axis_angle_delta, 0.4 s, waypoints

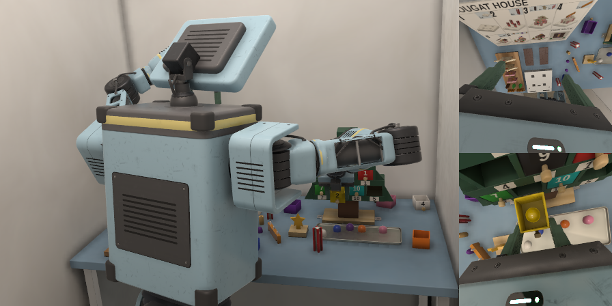R 525 -191 126, 45 15 -88, 32 -95 0, 49. L 480 297 415, 0 0 -100, 0 -100 0, 110. Base. Camera -937 -794 765, 78 55 -28, 55 -83 -8

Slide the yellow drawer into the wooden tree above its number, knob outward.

right position: 0.6 0.2 0.0; rotation: -0.06 -0.97 0.25 0.1; gripper: 4.3
left position: 0.0 0.0 0.0
base: 0.0 0.0 0.0
